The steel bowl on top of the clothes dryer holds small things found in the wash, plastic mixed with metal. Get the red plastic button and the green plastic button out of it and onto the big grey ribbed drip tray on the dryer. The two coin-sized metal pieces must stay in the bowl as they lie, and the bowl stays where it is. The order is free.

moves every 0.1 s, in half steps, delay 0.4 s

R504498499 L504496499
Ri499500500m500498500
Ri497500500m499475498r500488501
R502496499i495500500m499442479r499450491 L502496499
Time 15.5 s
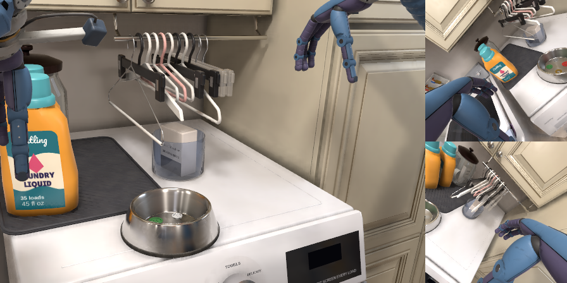C519 R556533456500600500452500588116t515473639i523611642m506611642r489611637e665549467 L441551377500600500548500412116t515527639i523389642m506389642r489388637e416591286

Ri494500500m500434453r500429464
Ri495500500m501457451r502442437
Rm502484465r502475448
hold
Rm500499493r501500493
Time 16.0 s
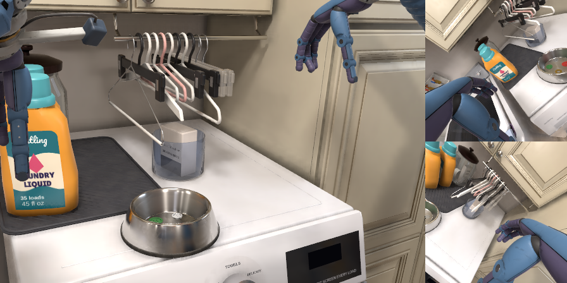C519 R556533456500600500452500588106t515473639i520611642m505577637r489589637e665549468 L441551377500600500548500412116t515527639i523389642m506389642r489388637e416591286

Rt500501500
R491506494t500504502i500496500e502494499
R474520487500502500500t500507503i500493500e502470490
R453532480500508500500t500509502i500490500e498448483
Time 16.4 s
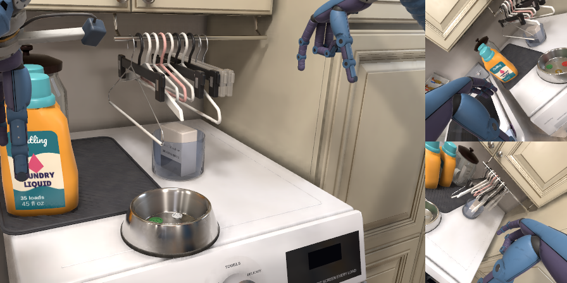C519 R556533456500600500452500588085t515473639i515611642m507534583r491532573e665549467 L441551377500600500548500412116t515527639i523389642m506389642r489388637e416591286

R437544472502514500500t500510501i500490500e484430475
R425552469502520499500t500508502i500490500e467418469
R420556467500526498500t500510500i500490500e452410463
R418558467500530500500t500509500i500490500e437404455
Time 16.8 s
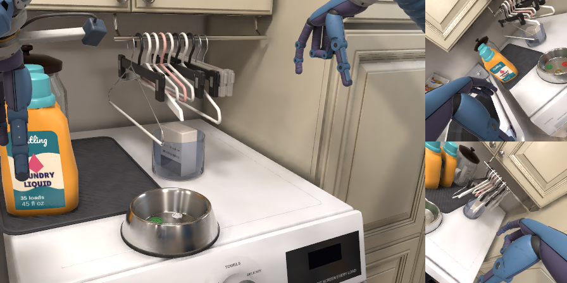C519 R553536455501600500452500588078t515477640i515606642m506534581r491532571e666546466 L441551377500600500548500412116t515527639i523389642m506389642r489388637e416591286

R420556467502532499500t500508499i500490500e422410451
R422558468502534499500t499506500i500490500e404436457
R422560468502534499500t500507498i500490500e393448456
R422562472502534499500t500507499i500489500e389460457
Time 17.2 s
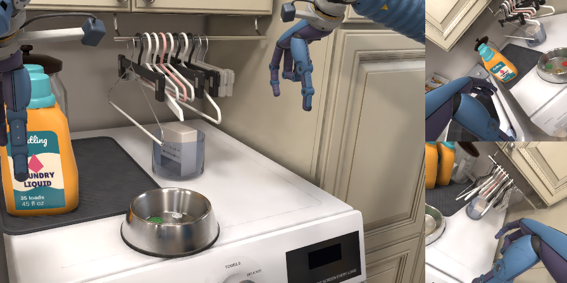C519 R538547449503600500465501594059t515490643i515593642m506534581r491532571e659529460 L441551377500600500548500412116t515527639i523389642m506389642r489388637e416591286

R425562471502532499500t500506501i500489500e387458449
R429568470502530499500t500508501i500490500e385480456
R431572470502528499500t500510501i500495500
R437574474502526499500t500511501i500497500
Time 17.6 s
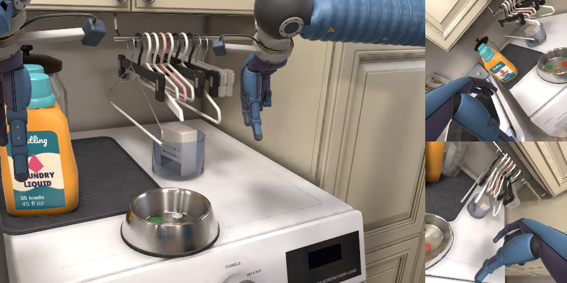C519 R520560442504600500489500599043t515498643i515579642m506534581r491532571e641513450 L441551377500600500548500412116t515527639i523389642m506389642r489388637e416591287

R445572480502522499500t499503501
R459558483502514500500t499510501i501487496m500499498r500500498
R470544486t499502500i500499500m500499500r500500499
R484524490t499503500
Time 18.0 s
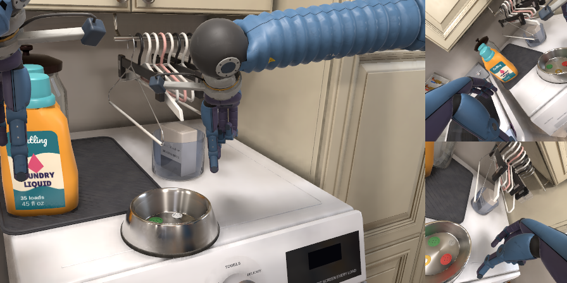C519 R504575436506600501512499599029t516507644i515567642m506535580r491532571e619508441 L441551377500600500548500412116t515527639i523389642m506389642r489388637e416590287

Ri500504501r500500501
Rt499514501i501489496m501499498r500500498
Rt499500499i500501500m501499500r500500501 L504496501
Rt499501499r500500501
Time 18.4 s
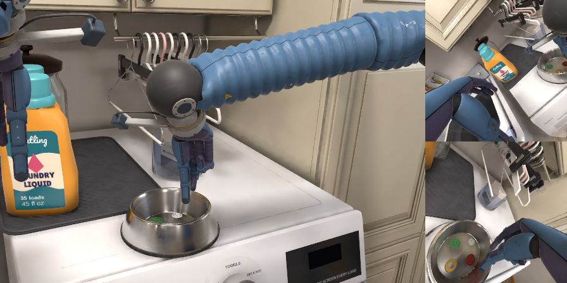C519 R494588433507600501523498597017t516515645i516559640m506535580r492532570e604514439 L441551377500600500548500412116t515527639i523389642m506389642r489388637e416590287

hold
hold
R506494500
hold
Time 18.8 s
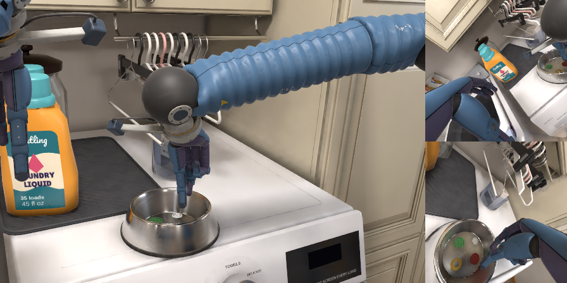C519 R493590432507600501522497597013t516519645i516558640m506536579r492532569e603515439 L441551377500600500548500412116t515527639i523389642m506389642r489388637e416590287

hold
hold
hold
hold
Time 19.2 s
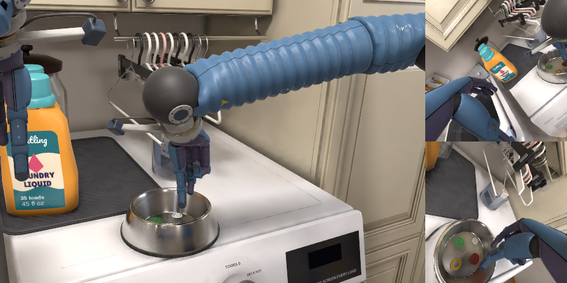C519 R493590432507600501522498597019t516516644i515565642m507536580r491532571e603515439 L441551377500600500548500412116t515527639i523389642m506389642r489388637e416590287

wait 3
R503512497500502500500
R501528496
R501540496498502500500
R500542498e479522503 L502496499
R502540499500502500500
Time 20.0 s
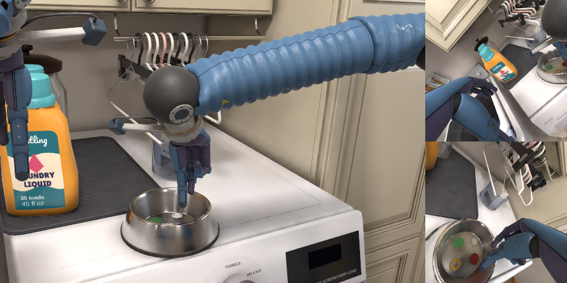C519 R493590432507600501523498597019t516516644i515565642m507536580r491532571e603515439 L441551377500600500548500412116t515527639i523389642m506389642r489388637e416590287

R505532497i500499500
R503520497t499505500i500496500
R502514499
R502508499t498505500i500496500
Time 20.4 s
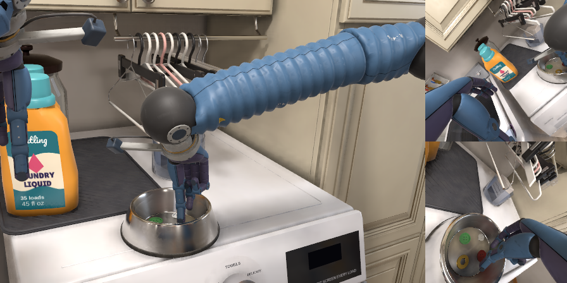C519 R493599432507600500524498597019t516516644i515565642m507536580r491532571e601518440 L441551377500600500548500412116t515527639i523389642m506389642r489388637e416590287

R504506499t498505500i500496500
Rt498505500i500496500
Rt498505500i500496500
R502502500i500496500
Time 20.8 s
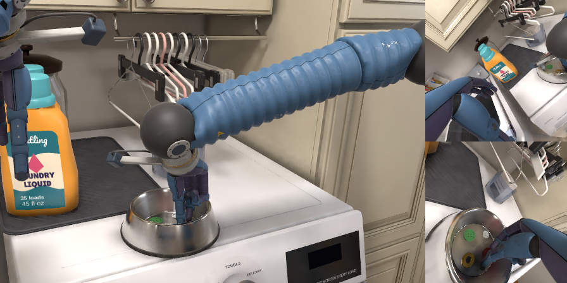C519 R493604431508600500524498597015t517518644i515561642m507536580r491532571e600520441 L441551377500600500548500412116t515527639i523389642m506389642r489388637e416590287

Rt498505500i500495500
Rt499502500i500499499
Rt499503500i500499499m500498498r500500498
Rt499504500i500498499m500498497r500500497
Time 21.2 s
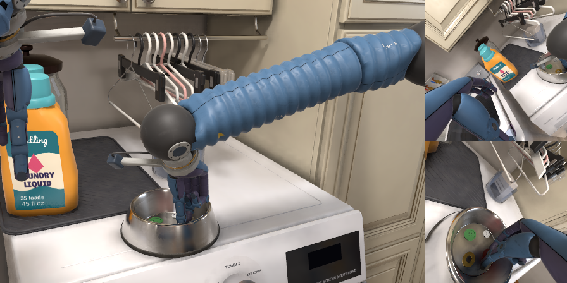C519 R493604431507600500524498597013t517519644i515557642m507536580r491532571e600521441 L441551377500600500548500412116t515527639i523389642m506389642r489388637e416590287

Rr500501497
Rm500499497r500501498
Rr500500498
hold
Rr500500499
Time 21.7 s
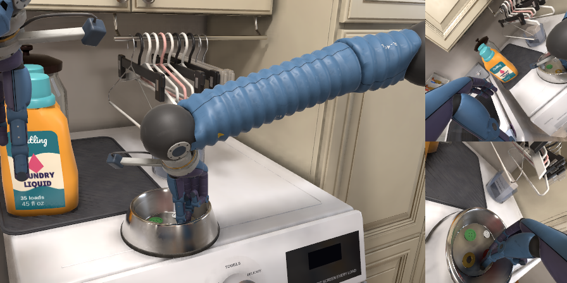C519 R493604431507600500524498597012t516518644i515555642m506536579r492532568e599521441 L441551377500600500548500412116t515527639i523389642m506389642r489388637e416590287

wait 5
R504498499
R504494499
R504490499
R502486500m500498497
R498478501
R489468503t499503500i500499500
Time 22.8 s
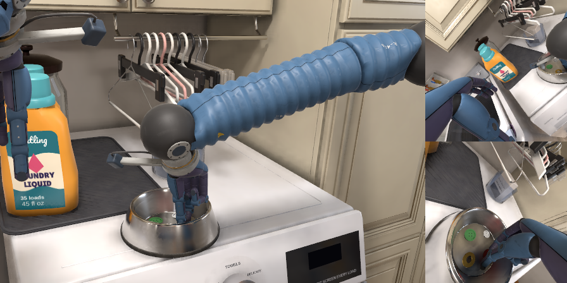C519 R493604431507600500524498597011t516519644i515554642m506536578r491532566e600521441 L441551377500600500548500412116t515527639i523389642m506389642r489388637e416590287

R475452508
R509506498t498503500i499499501m500499504r500499505
Rt498505500i499497501
R517518498i500496500
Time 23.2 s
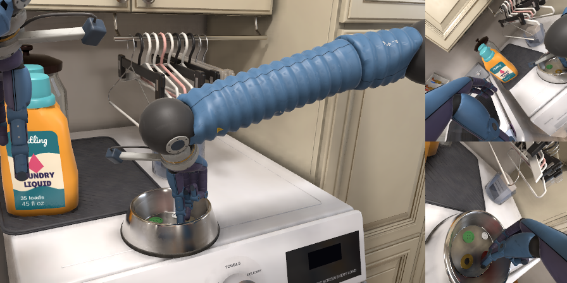C519 R492601432508600500524498597008t516521645i515553641m506536576r491532566e600520441 L441551377500600500548500412116t515527639i523389642m506389642r489388637e416590287

Ri500494500
R503496497t499504500i500494500
hold
Rt499504499
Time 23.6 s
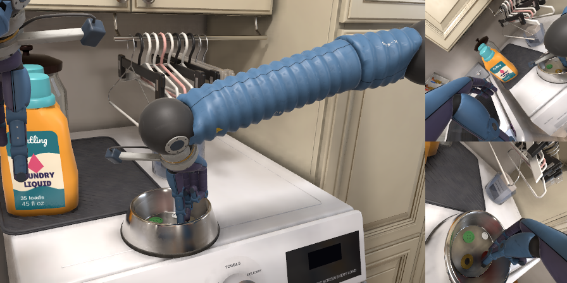C519 R492602432507600500524498597004t516524645i515552643m506535578r492531570e600520441 L441551377500600500548500412116t515527639i523389642m506389642r489388637e416590287

R504496499500504500500t499502499i500509499
R508490494500518500500t499498500i500513500
R509488488500524500500t499494500i500515500
R506490491500516500500t499491500i500512500
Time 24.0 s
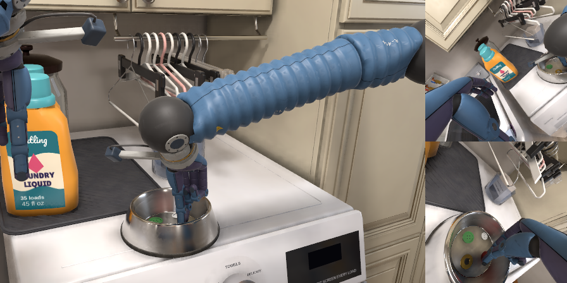C519 R492601432507600500524498597000t516527645i515545642m506536579r492531571e600520441 L441551377500600500548500412116t515527639i523389642m506389642r489388637e416590287

Rt499492500i500508500
hold
hold
hold
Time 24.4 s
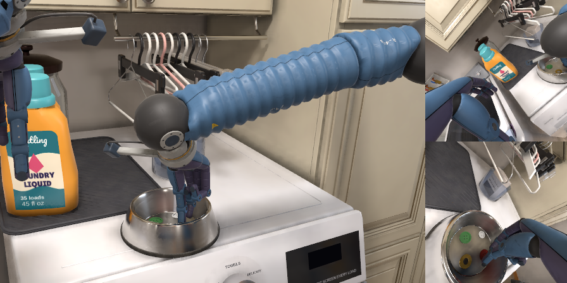C519 R493600430507600499535498594008t516524644i515559642m506535580r492531571e598519440 L441551377500600500548500412116t515527639i523389642m506389642r489388637e416590287

hold
R504506499500502500500
R504514499
R504516501
R504512501t499502500i500499500
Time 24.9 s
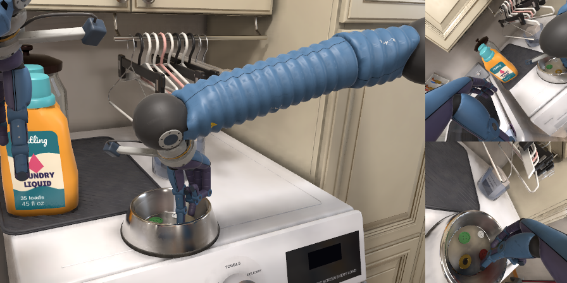C519 R493600430508600499536498593017t516518645i515565642m506534580r492531571e598519440 L441551377500600500548500412116t515527639i523389642m506389642r489388637e416590287

R504510499t499505500i500496500
R504506499
R502502499t498505500i499496500
Rt498505500i499496500
